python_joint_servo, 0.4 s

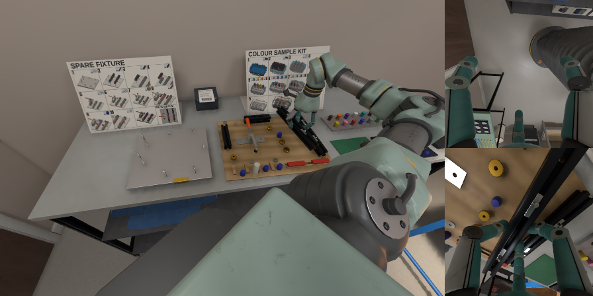R joints 118 103 -115 90 -132 111 -112, 268 -665 75, 0 0 -100, -43 -90 0, 33, tips 0 -28 147, 17 12 145, -20 13 144. L joints -3 128 24 125 -79 100 -80, 307 331 324, 0 0 -100, 0 -100 0, 142, tips 0 82 147, 71 -41 147, -71 -41 147. Torso joints 380. Base. Head -43 49. Camera 80 -55 552, 48 -45 -75, -68 -74 0
right.servo_j([2.052, 1.794, -2.012, 1.575, -2.307, 1.945, -1.956])
right.gripper.move(0.033)
right.move_thumb(0.000, -0.028, 0.147)
right.move_index(0.017, 0.012, 0.145)
right.move_middle(-0.020, 0.013, 0.144)
left.servo_j([-0.052, 2.226, 0.414, 2.173, -1.385, 1.741, -1.388])
left.gripper.move(0.142)
left.move_thumb(0.000, 0.082, 0.147)
left.move_index(0.071, -0.041, 0.147)
left.move_middle(-0.071, -0.041, 0.147)
torso.move(0.380)
base.move(0.000, 0.000, 0.000)
head.move(-0.744, 0.851)

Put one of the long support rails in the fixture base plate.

right.servo_j([2.042, 1.703, -1.994, 1.756, -2.276, 1.983, -1.688])
right.gripper.move(0.017)
right.move_thumb(0.000, -0.011, 0.140)
right.move_index(0.017, -0.002, 0.141)
right.move_middle(-0.023, 0.003, 0.143)
